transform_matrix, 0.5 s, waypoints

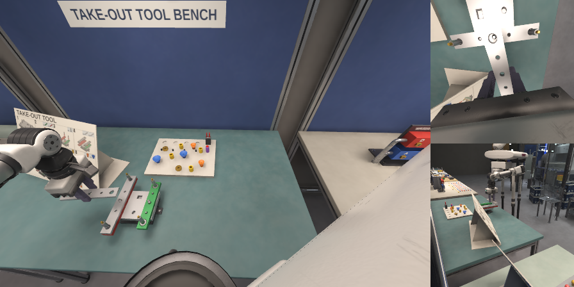R 668 185 152, 0 1 -100, -91 42 0, 31. Base. Camera 240 -41 628, 63 -35 -70, -49 -87 0
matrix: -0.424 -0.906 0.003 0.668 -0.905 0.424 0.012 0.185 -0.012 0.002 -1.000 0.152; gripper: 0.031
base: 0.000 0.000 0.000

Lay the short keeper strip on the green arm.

matrix: -0.424 -0.905 0.002 0.669 -0.905 0.424 0.010 0.186 -0.010 0.002 -1.000 0.151; gripper: 0.000
base: -0.006 -0.011 0.000
